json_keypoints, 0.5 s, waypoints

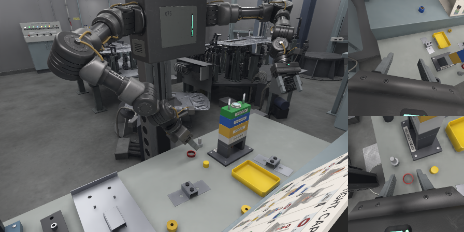R 441 -211 60, 9 61 -79, 99 -14 0, 56. L 582 235 218, 62 -36 -70, -50 -86 0, 66. Base. Camera 953 -681 528, -71 54 -45, 61 79 -2
{"right": {"points": [430.9, -284.0, 154.5, 403.6, -205.6, 59.9, 478.9, -216.6, 59.7]}, "left": {"points": [508.2, 277.9, 302.0, 560.4, 197.8, 217.7, 603.6, 272.1, 217.6]}, "base": [0.0, 0.0, 0.000]}

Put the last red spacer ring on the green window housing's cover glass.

{"right": {"points": [432.1, -287.5, 141.2, 404.6, -209.5, 46.2, 480.0, -220.1, 46.3]}, "left": {"points": [507.9, 278.0, 302.1, 560.0, 197.8, 217.9, 603.4, 272.1, 217.9]}}
